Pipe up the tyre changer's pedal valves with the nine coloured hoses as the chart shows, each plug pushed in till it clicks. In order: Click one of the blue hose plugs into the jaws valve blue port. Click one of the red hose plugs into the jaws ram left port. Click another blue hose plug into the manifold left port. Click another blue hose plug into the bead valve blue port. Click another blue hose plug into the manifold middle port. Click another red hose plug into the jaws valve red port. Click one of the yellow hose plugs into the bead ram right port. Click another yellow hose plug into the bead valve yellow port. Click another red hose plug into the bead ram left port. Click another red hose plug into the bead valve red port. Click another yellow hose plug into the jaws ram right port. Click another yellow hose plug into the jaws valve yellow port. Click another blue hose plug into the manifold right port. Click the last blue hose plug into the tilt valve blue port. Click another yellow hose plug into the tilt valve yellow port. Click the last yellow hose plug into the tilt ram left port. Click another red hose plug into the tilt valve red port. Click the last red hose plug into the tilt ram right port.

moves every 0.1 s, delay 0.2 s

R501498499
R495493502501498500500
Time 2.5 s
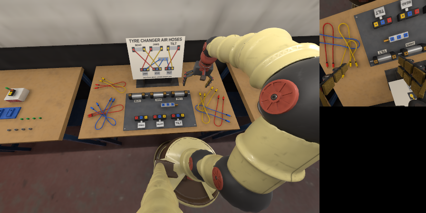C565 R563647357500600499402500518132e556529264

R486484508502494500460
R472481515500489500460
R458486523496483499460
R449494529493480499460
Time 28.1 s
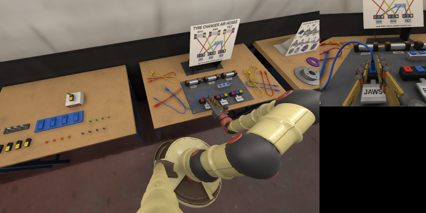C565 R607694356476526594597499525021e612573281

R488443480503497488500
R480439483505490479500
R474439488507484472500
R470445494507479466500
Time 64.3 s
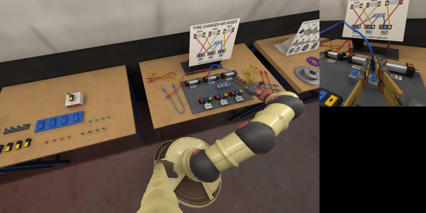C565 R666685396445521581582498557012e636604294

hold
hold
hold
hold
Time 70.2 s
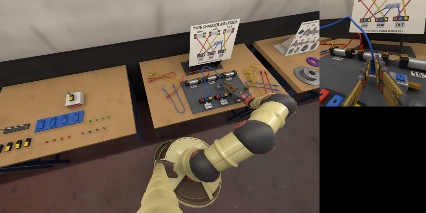C565 R647696395445519581582499557012e631603297

R499498499
R499497498
hold
hold
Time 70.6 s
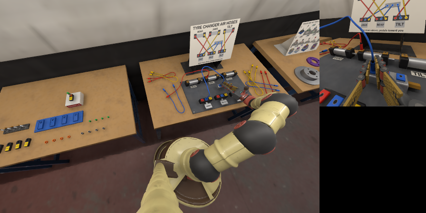C565 R647695394445520581582499557012e630602296

hold
R499498499500500500514
R499499499500500500509
hold
hold
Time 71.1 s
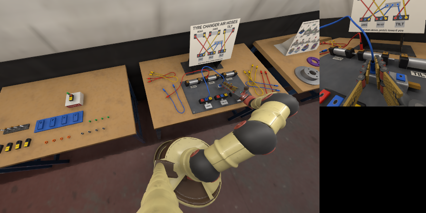C565 R646695394445520581582499557012e630601296

hold
hold
R499497498
R502496493
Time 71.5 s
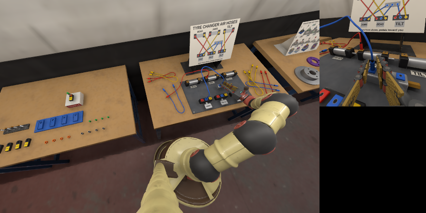C565 R646696394445520581583499556021e630602296

R506493488
R508481484500501500500
R507467483501502499504
R503450483501501496500e489463483
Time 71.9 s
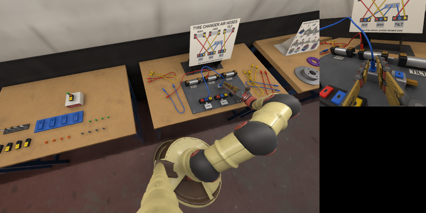C565 R648694391445521581583499556021e631601294

R497440485502500493500e482457482
R492433489502497488500
R487432492502495485500
R484431495503493482500
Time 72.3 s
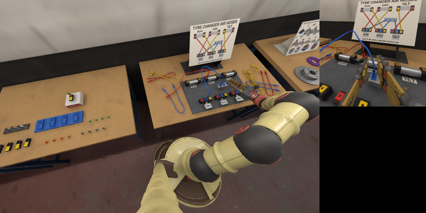C565 R649675385448522583584493554025e626586287

R480432497503491479500
R475433499503489476500
R470435502503488474500
R463440504504486472500
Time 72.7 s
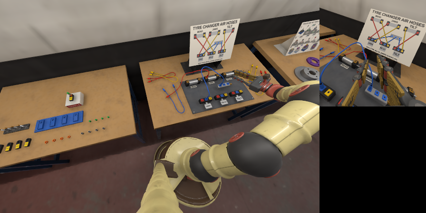C565 R643649383448533579573469561025e613565280

R456447506504484469500
R447465507502480468500
R440482508501477468500
R436495508501475468500
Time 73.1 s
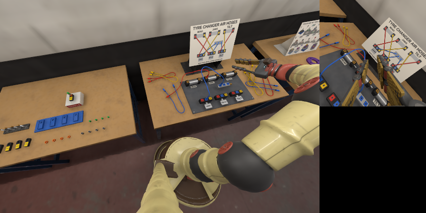C565 R628627385451550571542442570025e594547274

R435498509502473468500
R434497508503472469500
R433497508503471470500
R433498508505470471500
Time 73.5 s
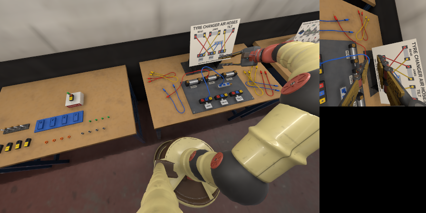C565 R603625389456571555487434574025e578540271

R434499508506469471500
R437502508507468472500
R440507508507468473500
R446523507504470477500
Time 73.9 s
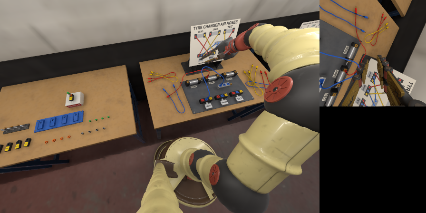C565 R577625393467584544434447552025e566536268

R453540506501472480500
R462554505498475483500
R469559504497477485500
R473562502496479487500
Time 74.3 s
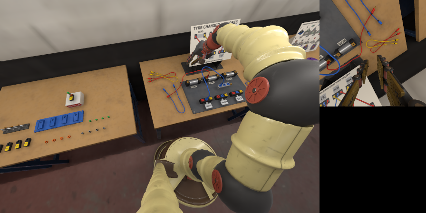C565 R556637396479591536405472516025e559537272

R476562500496480489500
R480562500496481490500
R483560501497483490500
R487554500497486492500
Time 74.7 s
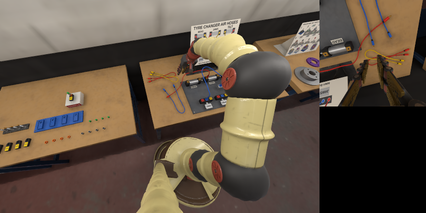C565 R545662397487596526401490488025e555544285

R491545499497489494500
R497534499498493497500
R499527498498496498500
R500515498499498499500
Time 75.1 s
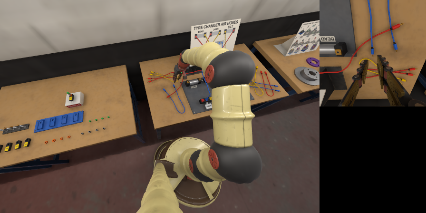C565 R540683397493598519405499470025e551554297

hold
R501498499
hold
hold
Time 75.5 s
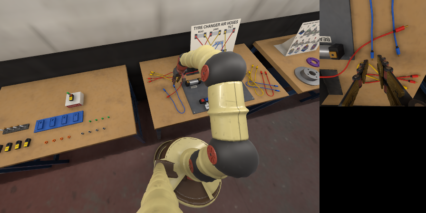C565 R540689397494598517406500467025e550557301

hold
hold
R502499499
R503499498
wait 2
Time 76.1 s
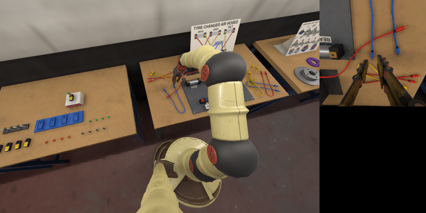C565 R540689397494598517406500467025e550557302

hold
R500511499500501500500
R500524499499501500500
R501534498498502500500
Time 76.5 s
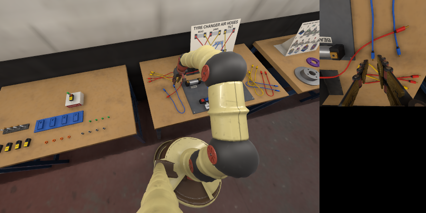C565 R540690397494598517405500467025e550557302

R501531499499502500500
R501526499
R500519498500500500500
R500514498
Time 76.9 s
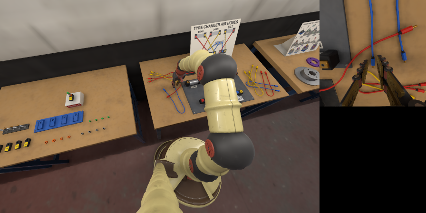C565 R540703397495599515405500470025e550564307

R500510499
R501505499
hold
R501500499
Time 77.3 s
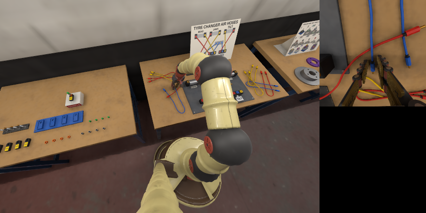C565 R540709397495599515405499470025e550568311

hold
hold
hold
R501499499500500499475
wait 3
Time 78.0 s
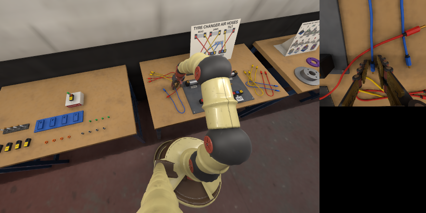C565 R540709397495599514405499470025e550568311

hold
R501499499
hold
hold
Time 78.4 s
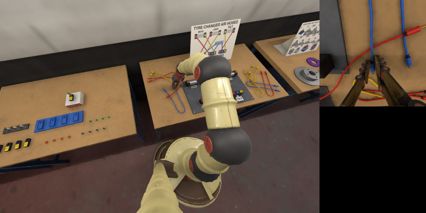C565 R540709397495599514405500470013e550568311

Re500507498
R501495499
R501491499
R501484499
